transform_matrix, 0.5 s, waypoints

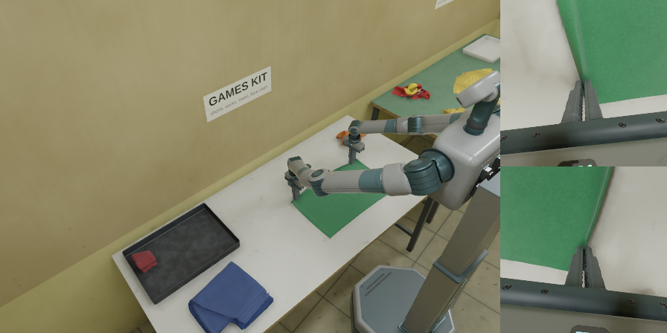R 681 -213 15, -6 0 -100, 100 1 -6, 5. L 688 244 15, -5 0 -100, -100 0 5, 6. Base. Camera -313 1220 1625, 59 -40 -70, -61 -79 -6
right matrix: -0.008 0.998 -0.056 0.681 1.000 0.008 0.004 -0.213 0.004 -0.056 -0.998 0.015; gripper: 0.005
left matrix: 0.001 -0.999 -0.052 0.688 -1.000 -0.001 -0.004 0.244 0.004 0.052 -0.999 0.015; gripper: 0.006
base: 0.000 0.000 0.000

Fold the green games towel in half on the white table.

right matrix: -0.008 1.000 0.001 0.670 1.000 0.008 0.002 -0.213 0.002 0.001 -1.000 0.053; gripper: 0.006
left matrix: 0.000 -1.000 0.000 0.677 -1.000 0.000 0.001 0.244 -0.001 0.000 -1.000 0.055; gripper: 0.007
